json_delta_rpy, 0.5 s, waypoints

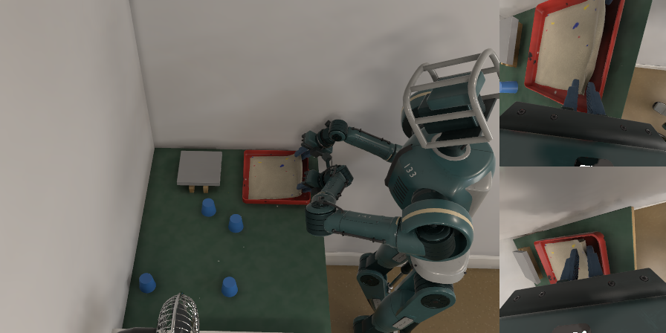R 435 -336 857, 58 -8 -81, -81 -14 -57, 16. L 405 -179 859, 58 -28 -76, -81 -14 -57, 16. Base. Camera 357 1110 2421, 12 -65 -75, -98 -19 1

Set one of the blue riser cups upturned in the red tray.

{"right": {"position": {"x": -18.7, "y": 3.7, "z": 25.6}, "rotation": {"roll": -0.5, "pitch": 0.0, "yaw": 1.0}}, "left": {"position": {"x": -15.2, "y": 9.4, "z": 26.2}, "rotation": {"roll": -0.6, "pitch": 0.1, "yaw": 1.0}, "grip": 0.19}, "base": {"forward": -0.1, "left": 0.1, "turn_left": 0.0}}
